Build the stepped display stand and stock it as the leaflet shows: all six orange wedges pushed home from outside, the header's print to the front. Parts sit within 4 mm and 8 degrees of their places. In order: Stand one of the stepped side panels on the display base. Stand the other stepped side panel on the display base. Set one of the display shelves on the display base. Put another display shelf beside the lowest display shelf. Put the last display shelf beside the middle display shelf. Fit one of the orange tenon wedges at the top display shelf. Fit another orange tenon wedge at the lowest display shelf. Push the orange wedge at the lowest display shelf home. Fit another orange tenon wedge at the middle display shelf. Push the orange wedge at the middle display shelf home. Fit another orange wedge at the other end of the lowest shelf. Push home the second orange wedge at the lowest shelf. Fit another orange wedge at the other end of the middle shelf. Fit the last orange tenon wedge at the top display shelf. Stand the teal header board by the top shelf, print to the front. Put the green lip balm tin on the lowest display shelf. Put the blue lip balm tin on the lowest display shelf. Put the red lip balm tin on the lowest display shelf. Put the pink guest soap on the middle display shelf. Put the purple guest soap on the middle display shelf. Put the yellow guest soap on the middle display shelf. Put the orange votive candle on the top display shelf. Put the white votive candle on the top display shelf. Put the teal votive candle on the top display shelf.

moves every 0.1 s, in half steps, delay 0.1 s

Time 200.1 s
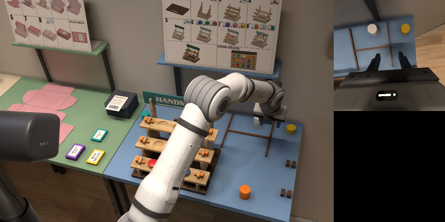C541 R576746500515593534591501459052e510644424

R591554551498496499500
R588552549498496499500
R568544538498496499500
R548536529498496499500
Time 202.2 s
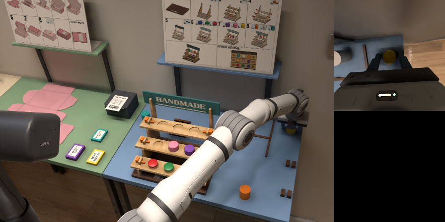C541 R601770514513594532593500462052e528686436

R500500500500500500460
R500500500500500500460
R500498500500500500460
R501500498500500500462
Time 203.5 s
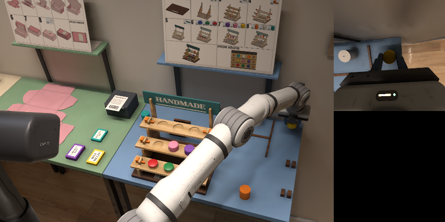C541 R601761514513594532593500462037e527681435

hold
hold
R487482490500496500500
R472462479500494500500
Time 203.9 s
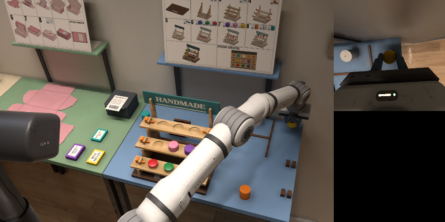C541 R601761514513594532593500463037e527681435

R452438465500494500500
R437434456500494500500
R424434450500494500500
R416436448500494500500
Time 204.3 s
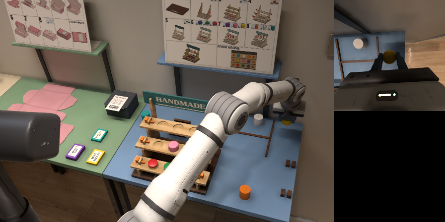C541 R591749507512594533594500467037e522663430

R412440448499494502500
R406444450499494502500
R404448451497494501500
R400452454497494501500
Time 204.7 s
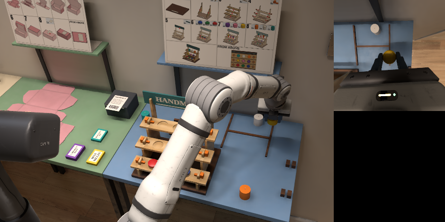C541 R573738497511593534595500470037e509641421

R399456456499494502500
R396460459499494502500
R395464460500494500500
R391468463499494502500
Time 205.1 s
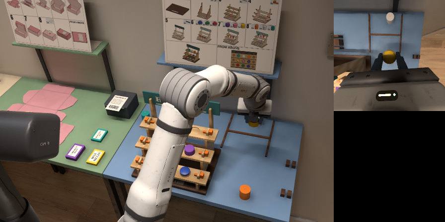C541 R552729488509594534597500474037e495627411

R391472465499494502500
R387476468499494502500
R385480473499492502500
R384486480497492501500
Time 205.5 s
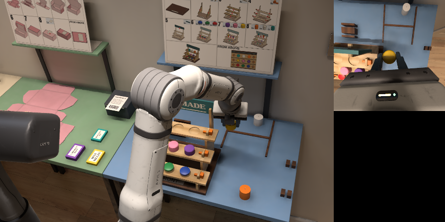C541 R530724481508594534598500478037e480617401

R384492484497492501500
R382496488499492502500
R383500492499494502500
R384506498499494502500
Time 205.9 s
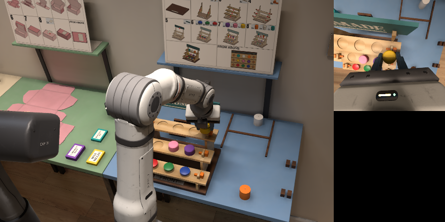C541 R507722477506594534599500483037e469613392

R383514506499492502500
R385522511499492502500
R389532517499492502500
R394542524499492502500
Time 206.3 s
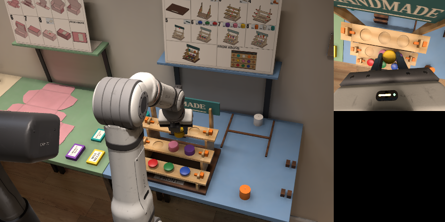C541 R483725478504594533599500488037e462612389

R408554528500490500500
R426560527500490500500
R453558520502492501500
R476546513504492502500
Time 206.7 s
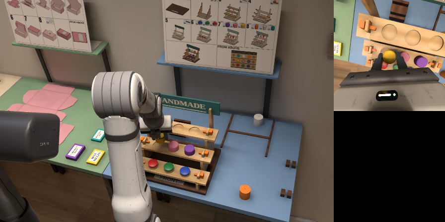C541 R466736483502594533600500494037e459614398

R492526507
hold
hold
hold
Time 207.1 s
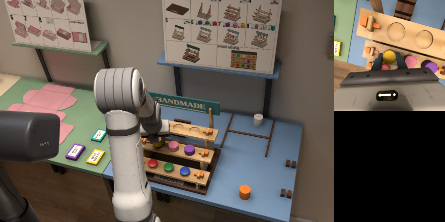C541 R464741484501594535600500497037e459615403

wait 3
R499506497
R499512497
R499514497
R498512499500500500514
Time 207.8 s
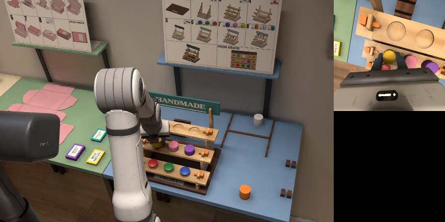C541 R464742484501594535600500497037e459616404

R498508499500500500510
hold
hold
hold
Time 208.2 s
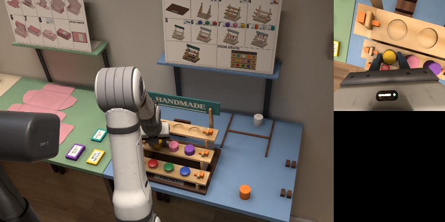C541 R464744484501594535600500497047e459616406

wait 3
R500482500
R503466499
R509458495
R519462487498500499500
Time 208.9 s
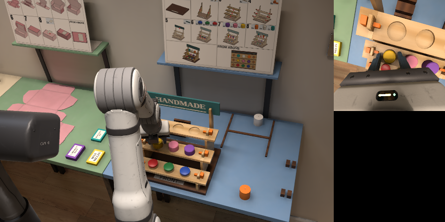C541 R464741484501594535600500497047e459615403

R543470474
R565478459497500501505
R582488447496500500500
R589498440
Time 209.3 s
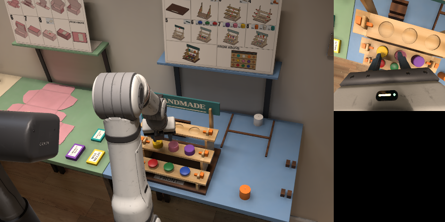C541 R472734479501594534600500497047e461613395

R592508439494500499500
R592516439494500499500
R593522441494500499500
R593524441494500499500
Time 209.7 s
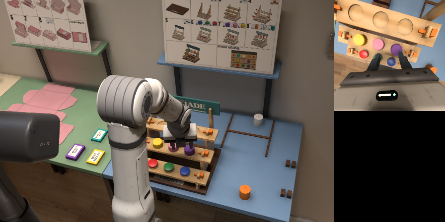C541 R490735467500595531600501497052e465612390

R596528441491502500500
R595530442492502498500
R594532444492500498500
R594532444494500499500
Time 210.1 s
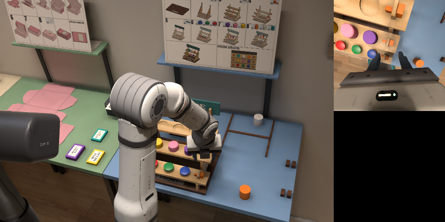C541 R509740456500596526600501497052e472613391

R593538446494500499500
R590544447
R582548452496500498500
R574548459496502498500
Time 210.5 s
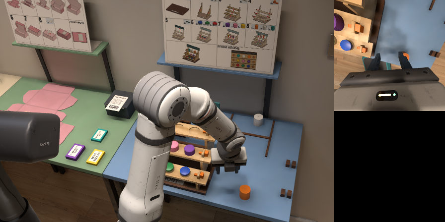C541 R527747445500597523600501497052e484617394

R554544470
R535536481
R515520491
R505508498
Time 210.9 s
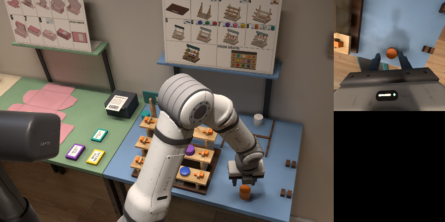C541 R539756439500598522600501496052e495621397

hold
R500500500
hold
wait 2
R500514500
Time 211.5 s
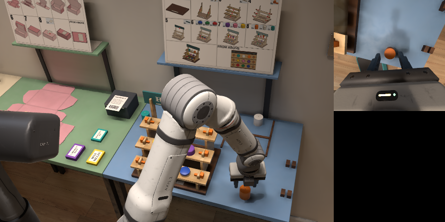C541 R539757438501598522600500496052e496622397

R500528500
R502542501
R502544501
R502536501498498499500
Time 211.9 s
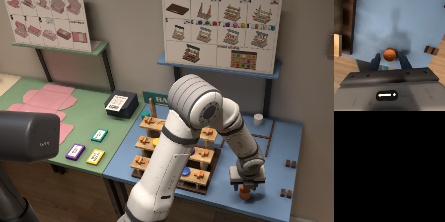C541 R540763439501598522600500496052e500624399

R502526501
R500514500
hold
hold
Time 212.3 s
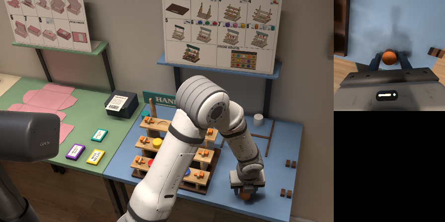C541 R540768439501598521600500497052e504628402

R500500500500500500460
R500500500500500500460
R500500500500500500460
R500498500500500500460
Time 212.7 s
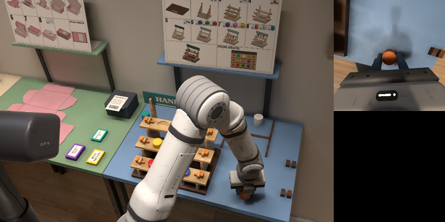C541 R540768439501598521600500497038e504628402

hold
hold
R500498500
R500488500
R500476500
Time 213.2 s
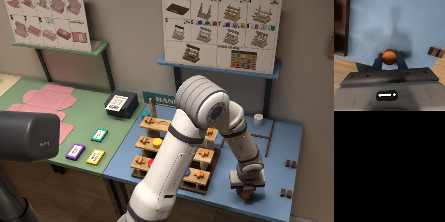C541 R540768439501598521600500497037e504628402

R500464500
R500458500
R500464500
R498476499
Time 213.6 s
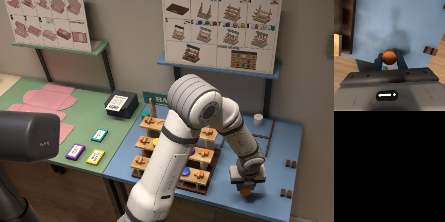C541 R540760439501598521600500497037e499624399

hold
R500496500
hold
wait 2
R490482507500502500500
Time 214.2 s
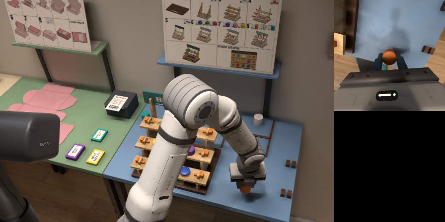C541 R540758439501598521600500497037e497623398

R478460519500504500500
R461440533500506500500
R447432544499508502500
R435428550499514502500
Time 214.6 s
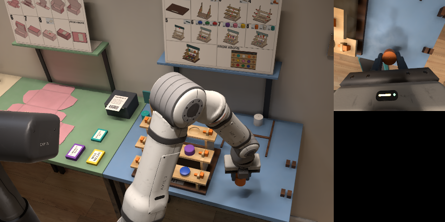C541 R534750443502598521600500494037e491619396

R430428552499518502500
R427432552499520502500
R428436557499520502500
R428438561500522500500
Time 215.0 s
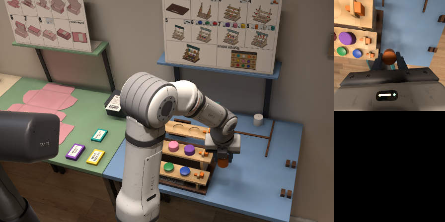C541 R520736453503598519598500482037e476614392

R429442569500522500500
R434452577500520500500
R443466590502516501500
R456484596502510501500
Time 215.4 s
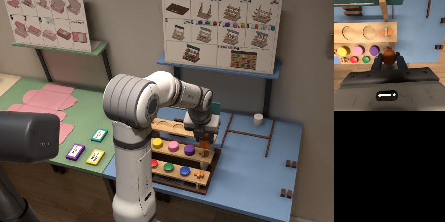C541 R506725468507598518595499468037e468612390

R467498595504506502500
R479512574504504502500
R488518550
R495514524503502499500
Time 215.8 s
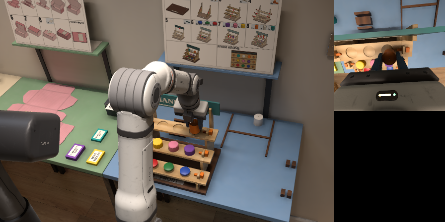C541 R500725484507598519593500464037e468615400

hold
hold
hold
hold
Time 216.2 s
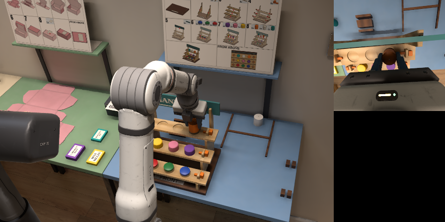C541 R500727487508598520593500463037e469616403

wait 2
R500504500
R501510498
R501514498
R501514498500500500514
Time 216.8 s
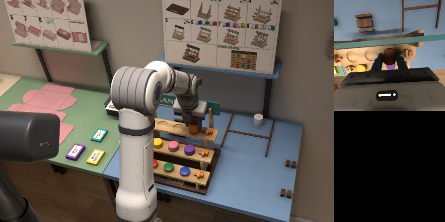C541 R500728486508598520593500463037e469616404

R500508500500500500510
hold
hold
hold
